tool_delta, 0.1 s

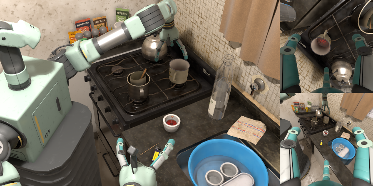R 17 693 502, 22 33 92, 89 31 -32, 142, tips 0 -82 147, 71 41 147, -71 41 147. L 153 866 1240, 16 99 -2, -90 13 -41, 142, tips 0 82 147, 71 -41 146, -72 -41 147. Camera 1072, 0 67 74, 100 0 0

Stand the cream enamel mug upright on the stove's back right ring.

done
